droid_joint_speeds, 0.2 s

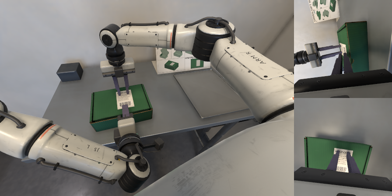R joints 95 20 -98 70 96 -85 61, 561 -119 97, 2 0 -100, -21 -98 0, 30. L joints 88 -9 -124 115 10 -104 36, 445 -90 108, 94 -21 -27, -27 6 -96, 7. Torso joints 375. Base. Head -27 47. Camera 138 -36 494, 61 -31 -73, -46 -89 0

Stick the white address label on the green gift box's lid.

[0.00, 0.00, 0.00, 0.00, 0.00, 0.00, 0.00, 0.77, -0.04, -0.04, 0.03, 0.16, 0.01, -0.21, 0.01, 0.94, 0.000, 0.000, 0.000, 0.00, 0.00, 0.00]
